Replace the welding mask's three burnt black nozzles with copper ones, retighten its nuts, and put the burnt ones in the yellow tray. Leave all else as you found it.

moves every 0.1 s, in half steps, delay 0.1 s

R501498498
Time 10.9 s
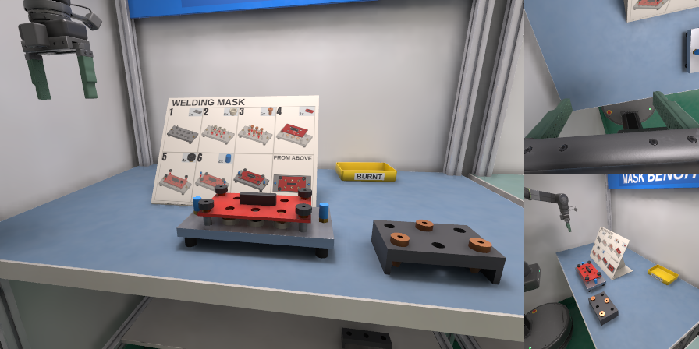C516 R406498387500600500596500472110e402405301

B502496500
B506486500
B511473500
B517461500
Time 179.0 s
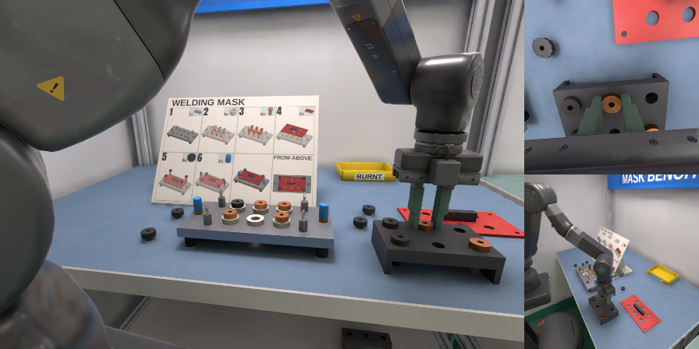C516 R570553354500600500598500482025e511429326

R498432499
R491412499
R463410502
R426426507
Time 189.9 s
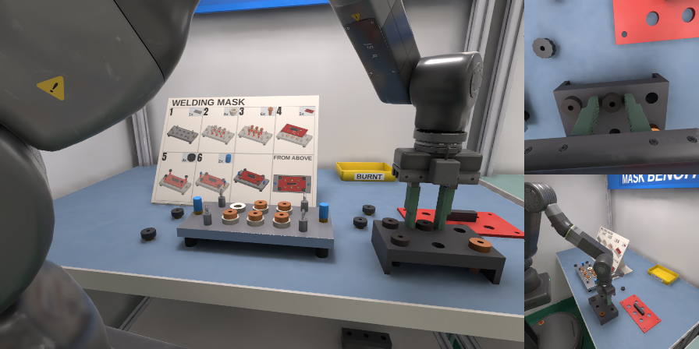C516 R570553354500600500598500482035e510429326

R502474494
R515466474
R530466450
R541478433
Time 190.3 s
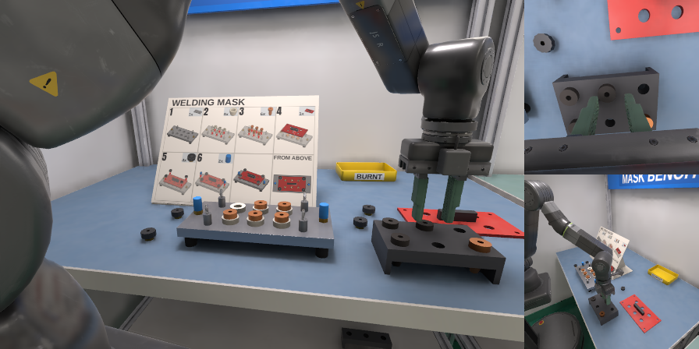C516 R572548351500600500598500482035e509427324

R543496433
R532516450
R517530470
R506530487
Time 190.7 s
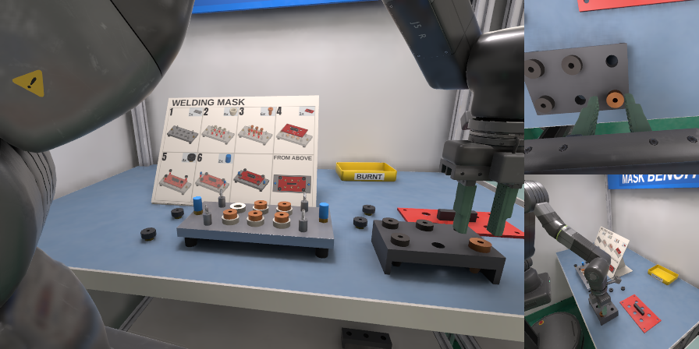C516 R580549339499600500598501482035e514427318

R500522496
R498512499
hold
R498498499
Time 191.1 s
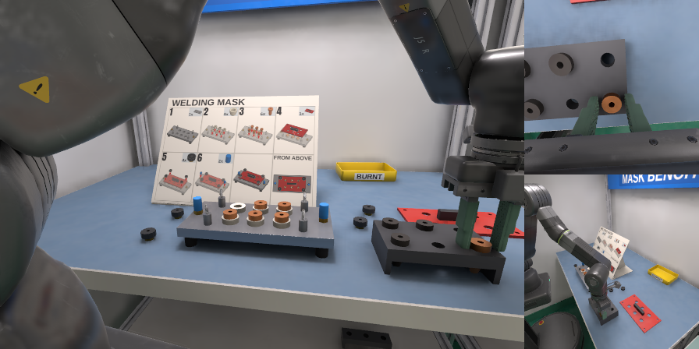C516 R581553338500600500598500482035e517430318

R497498498500500500465
hold
R498498499
hold
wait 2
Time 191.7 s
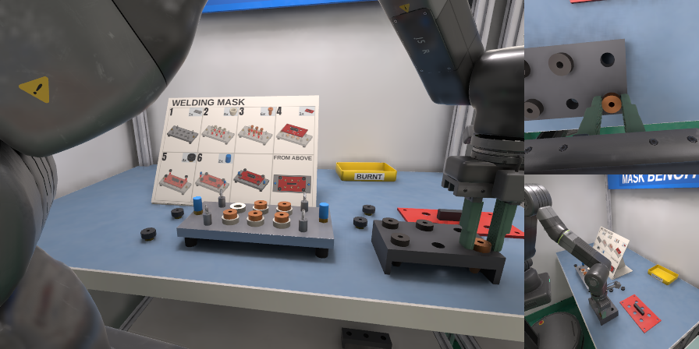C516 R581553338499600500598500482025e517430318

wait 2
R498480499
R498458499
R498430499
R492414502
R463412514
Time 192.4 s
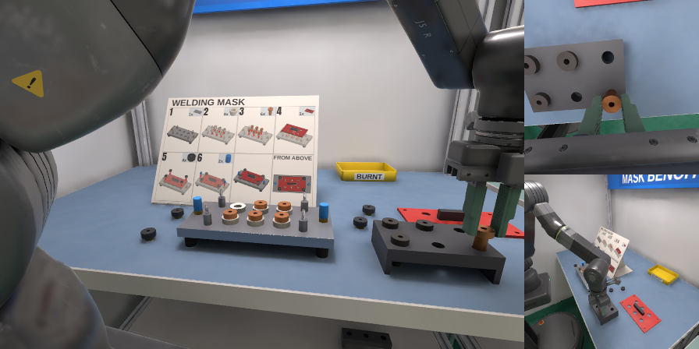C516 R581546338500600500598500482025e514426316

R429426528
R402456542
R386484548500500500500
R379498551
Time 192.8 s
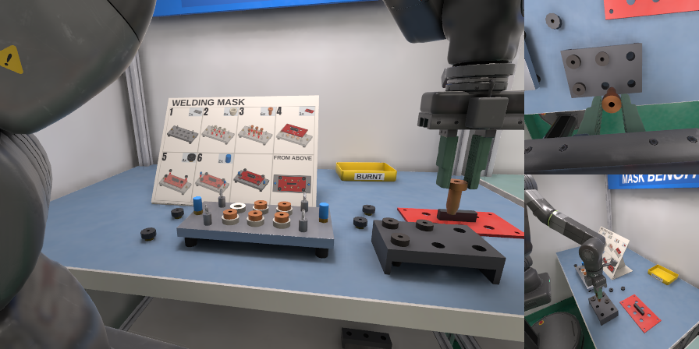C516 R568531343500600500598500482025e500417313

R378498552
R378498552
R377498551
R377498551
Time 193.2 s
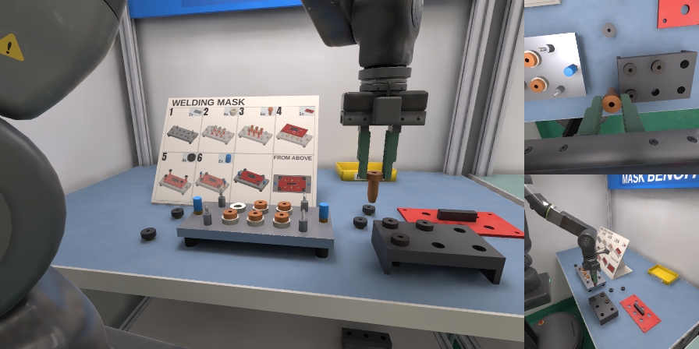C516 R543531354500600500598499482025e485412314

R377498551
R379500551
R379500551
R378498552
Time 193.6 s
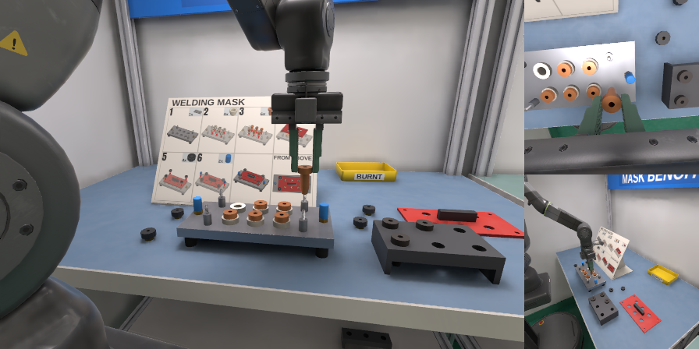C516 R517531365501600500598499482025e472409314

R381502552
R404518543
R428536530
R460540517
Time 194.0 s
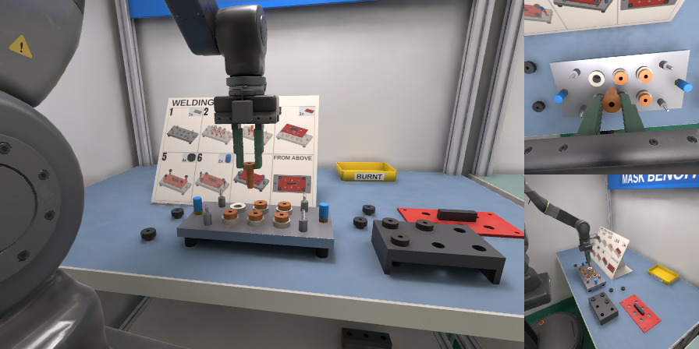C516 R493532376501600500598499482025e463409317

R486532507
R500516500
R501504498
hold
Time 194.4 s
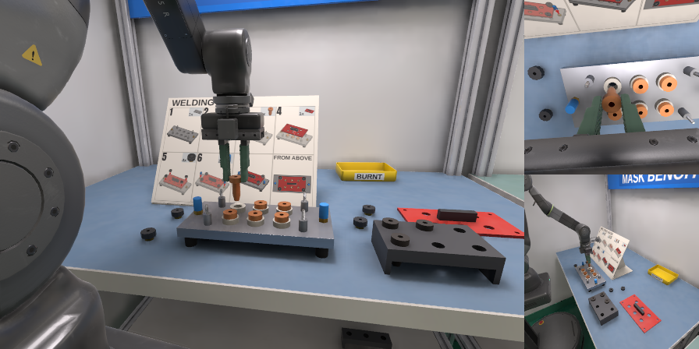C516 R488539378500600500598500482025e462411323

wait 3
R501498498
hold
R501500498
hold
hold
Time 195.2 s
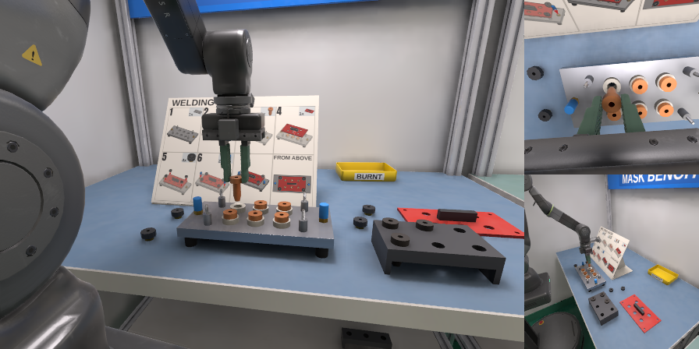C516 R488539378500600500598500482025e462411323

R499508497
R499520497
R500530500
R500534500
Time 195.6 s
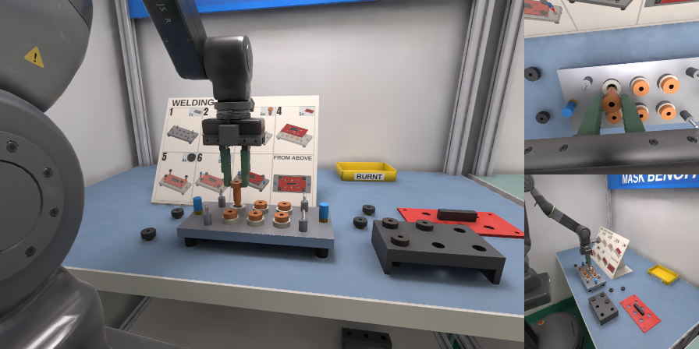C516 R488542378500600500598500482025e463412324

R499536497
R499534497
R499528497
R501522498500500500510
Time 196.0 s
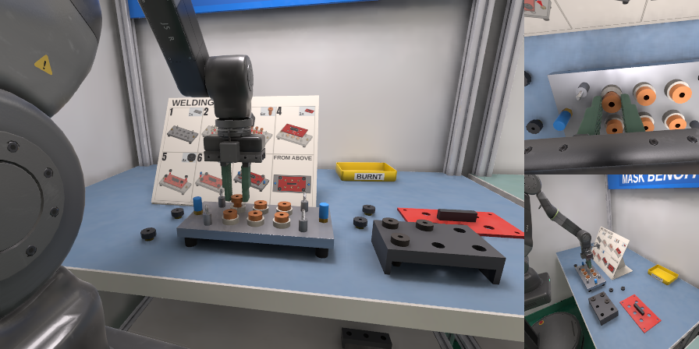C516 R488550378500600500598500482025e464415331

hold
R498502499
hold
hold
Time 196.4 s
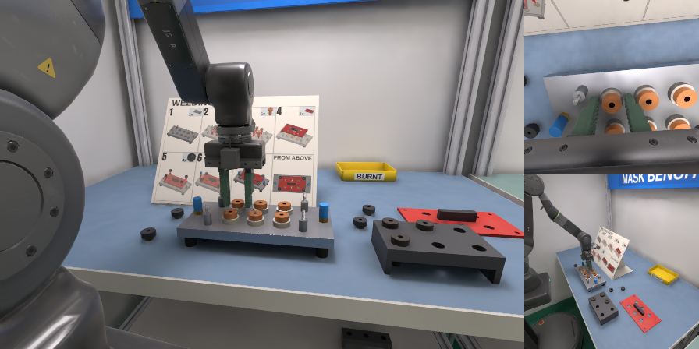C516 R488552378500600499598500482035e464416333

R501498498
hold
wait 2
R498484499500506500500
R503464499500514500500
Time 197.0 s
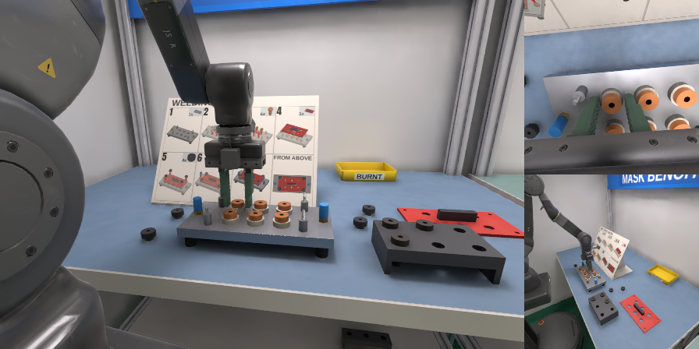C516 R488552378500600499598500482035e464416333

R523440498501528498500
R547430497501540498500
R582450498500546500500
R609480501500546500500
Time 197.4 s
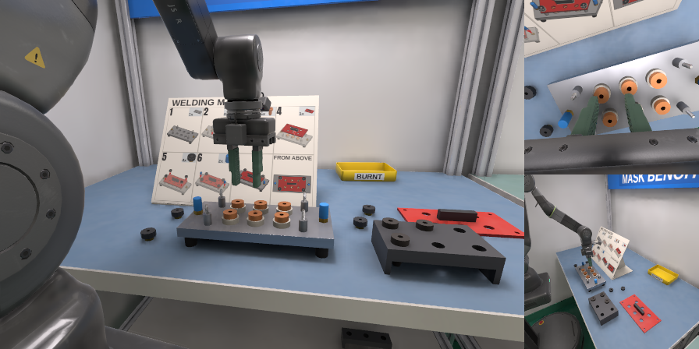C516 R495540378500600500592500460035e465412325

R625498502500544500500
R626500500500544500500
R626500500500544500500
R623500501500544500500
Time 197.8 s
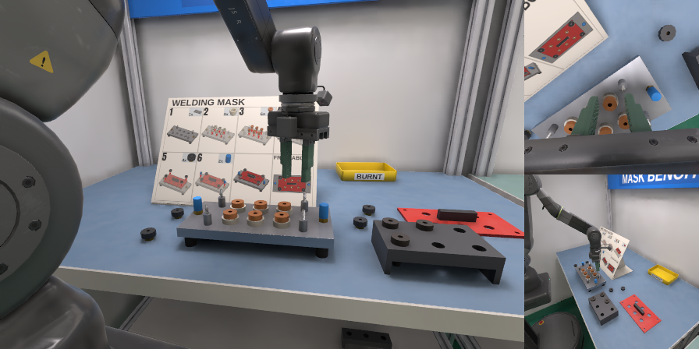C516 R521539379499600500573500432035e477415327

R623500501499544497500
R623500501499544497500
R623500501501544498500
R623500501500544500500
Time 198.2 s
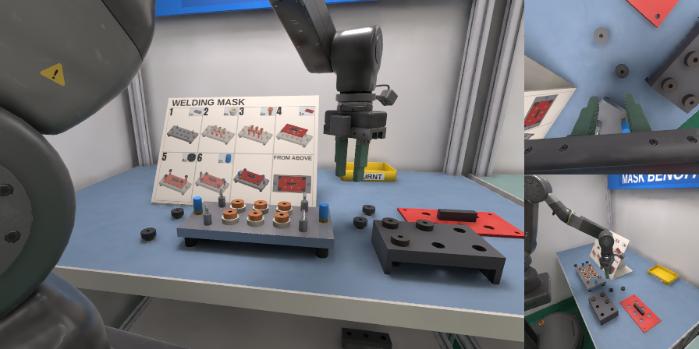C516 R548539379500600500548500412035e491421331

R624498499500544500500
R623498501499544497500
R623498501499544497500
R620500501501542498500
